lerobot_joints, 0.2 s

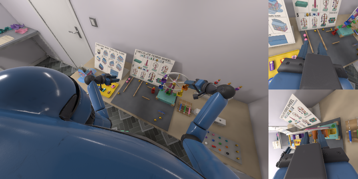R joints 8 22 110 38 -97 20, 623 -155 290, 52 54 -66, 0 -77 -64, 33. L joints 48 3 116 55 -94 -57, 483 393 218, 76 -38 -53, -44 -90 2, 37. Torso joints 710. Base. Camera 93 31 823, 49 24 -84, 44 -90 0
{"right_j1.pos": 8.1, "right_j2.pos": 22.2, "right_j3.pos": 109.9, "right_j4.pos": 38.0, "right_j5.pos": -96.7, "right_j6.pos": 20.3, "right_grip.pos": 35, "left_j1.pos": 48.3, "left_j2.pos": 3.1, "left_j3.pos": 116.0, "left_j4.pos": 55.2, "left_j5.pos": -94.0, "left_j6.pos": -56.7, "left_grip.pos": 39, "t1.pos": 710.4, "forward.pos": 0.0, "left.pos": 0.0, "turn_left.pos": 0.0}

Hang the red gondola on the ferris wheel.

{"right_j1.pos": 10.5, "right_j2.pos": 21.8, "right_j3.pos": 113.8, "right_j4.pos": 39.1, "right_j5.pos": -100.4, "right_j6.pos": 20.4, "right_grip.pos": 35, "left_j1.pos": 48.1, "left_j2.pos": 2.8, "left_j3.pos": 116.5, "left_j4.pos": 54.8, "left_j5.pos": -93.6, "left_j6.pos": -38.5, "left_grip.pos": 42, "t1.pos": 710.4, "forward.pos": 0.1, "left.pos": 0.0, "turn_left.pos": 0.0}
